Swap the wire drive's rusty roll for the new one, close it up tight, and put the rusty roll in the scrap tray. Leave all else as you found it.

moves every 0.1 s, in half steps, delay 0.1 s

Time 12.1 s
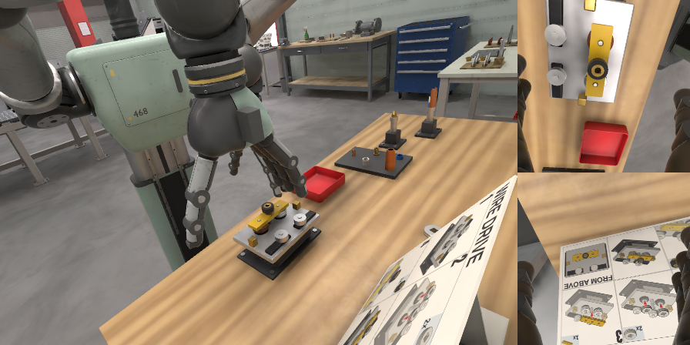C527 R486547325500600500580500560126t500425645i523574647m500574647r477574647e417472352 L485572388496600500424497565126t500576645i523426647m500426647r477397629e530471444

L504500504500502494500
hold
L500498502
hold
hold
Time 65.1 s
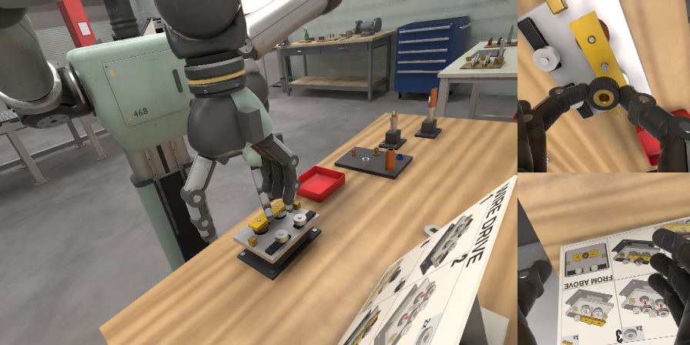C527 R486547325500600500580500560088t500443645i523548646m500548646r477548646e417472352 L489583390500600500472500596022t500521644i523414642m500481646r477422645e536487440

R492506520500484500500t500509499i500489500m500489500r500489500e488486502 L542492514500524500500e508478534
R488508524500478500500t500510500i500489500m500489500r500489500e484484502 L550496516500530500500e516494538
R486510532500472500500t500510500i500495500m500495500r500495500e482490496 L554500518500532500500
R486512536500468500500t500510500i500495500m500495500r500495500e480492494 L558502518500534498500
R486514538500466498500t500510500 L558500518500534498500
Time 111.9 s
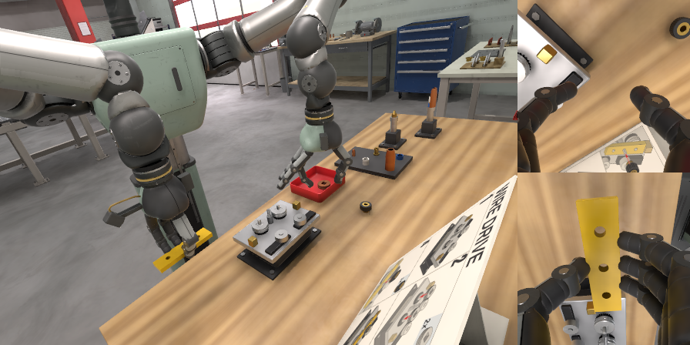C527 R448583354500600500428500570024t500479645i523520646m500520646r477520646e385478334 L524585398499600500600501501048t500534645i523403634m500468646r477398629e546487464

R546500544e558498516 L554502520500464498500
R546500546e558498520 L552500520500464500500i500496497
R544500544500500498500e556504520 L550502520500466500500
R544500544e554506520 L548504518500466498500
R546500544e556506524 L544514516500468498500i500496496
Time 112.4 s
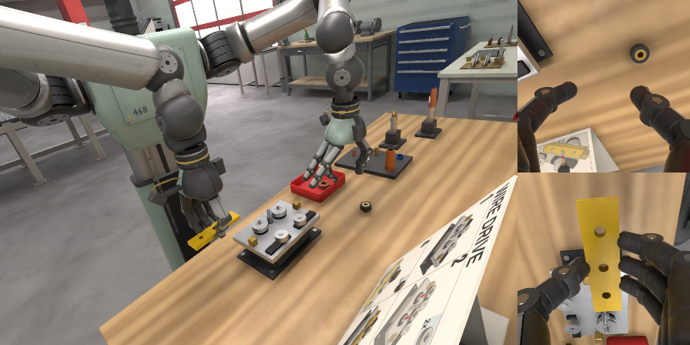C527 R461584367500600500429500570024t500479645i523520646m500520646r477520646e401478339 L539586404499600500594501534048t500534645i523401633m500468646r477398629e548490473

R546502544e556508526 L538526514500474500500
R546500544e554508528 L530540512500478500500i500496497
R544500544e552508530 L522554512500482498500i500497498
R542502542e550510530 L512560510500488498500i500497497
R540504542e548510530 L506558508500492500500i500499499
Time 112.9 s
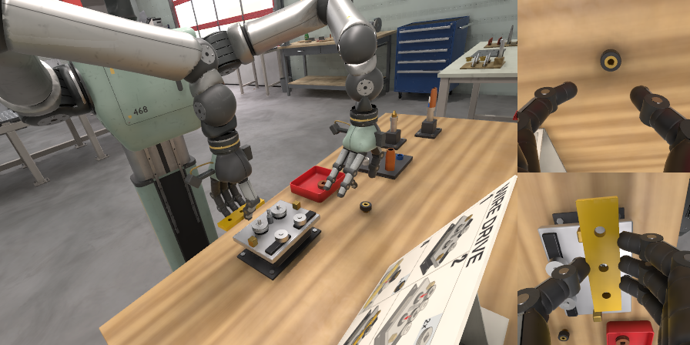C527 R475584378500600500429500570024t500479645i523520646m500520646r477520646e416479347 L549595407500600500583500555048t500534645i523398630m500468646r477398629e550495475

R536506536 L502548504500494500500i500498498e504530490
R532510534 L500536502e504528494
R526514528 L498520502e502520494
R518514522 L498508502e500504494
R512512514 Le500502496
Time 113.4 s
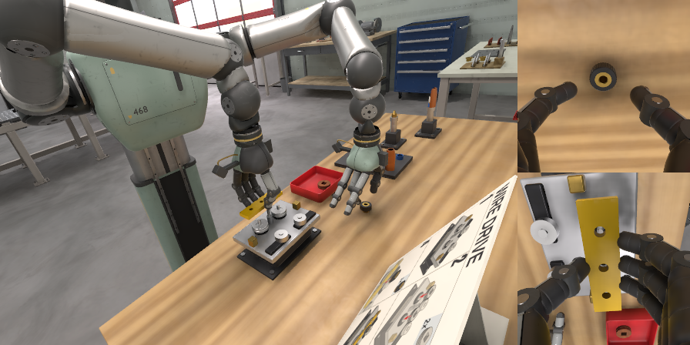C527 R485587388500600500429500570024t500479645i523520646m500520646r477520646e427482354 L551607408500600500581500559048t500534645i523399631m500468646r477398629e551502474

R508508508
R502504506
hold
hold
hold
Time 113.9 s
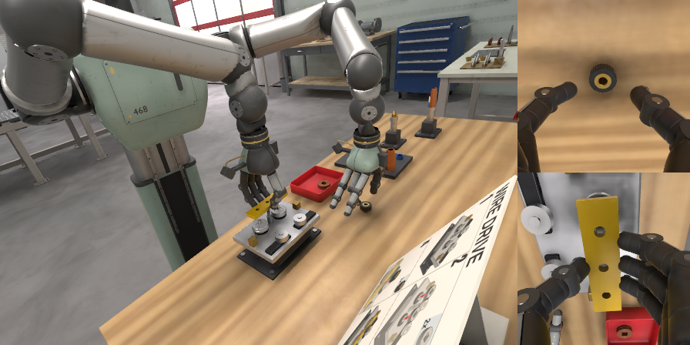C527 R487589390500600500429500570024t500479645i523520646m500520646r477520646e430484356 L551608408500600500581500559048t500534645i523399631m500468646r477398629e551502474

hold
L496496500
R494498498 L494496498
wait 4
R496500500
R496504500
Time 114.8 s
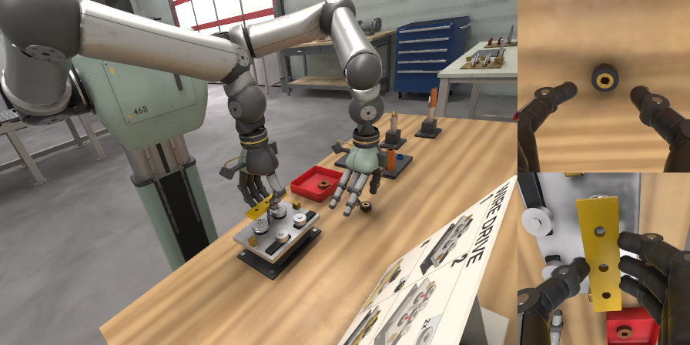C527 R487589390500600500429500570024t500479645i523520646m500520646r477520646e429484356 L551608408500600500581500559048t500534645i523399631m500468646r477398629e551502474

R496506498
R496506498
R496506498
R496506500
hold
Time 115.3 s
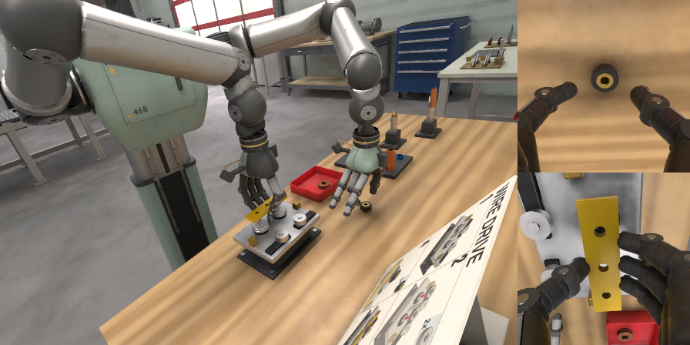C527 R487591389500600500428500570024t500479645i523520646m500520646r477520646e429485355 L551608408500600500581500559048t500534645i523399631m500468646r477398629e551502474

hold
hold
R500498502 L498502500t500497500i500498498m500503500
L498506500i500499499m500505500
R500500500 L498512500t500486497i500501501m500521494r500504503
R498502500 L498514500t500498500i500498498m500501500r500499500
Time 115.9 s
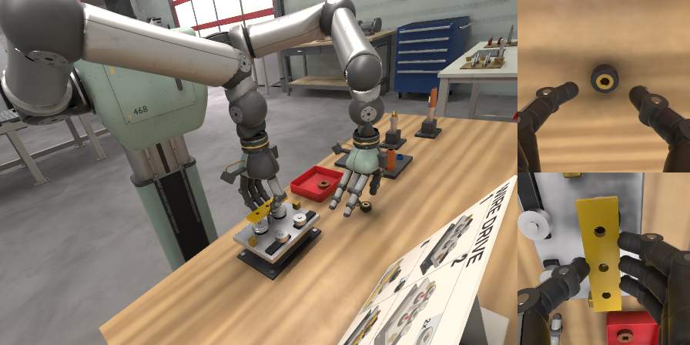C527 R487592390500600500428500570024t500479645i523520646m500520646r477520646e430486355 L551608408500600500581500559044t500532645i523399631m500470646r477398629e551503473

R496502500 L498514502t500493499i500498498m500508498r500500501
R496502500 L498514502t500504502i500497497m500492503r500498498
R496504500 L496514502t500503501m500494502
R498504500 L496512500r500499499
R498502500 L498510500i500496497r500498498
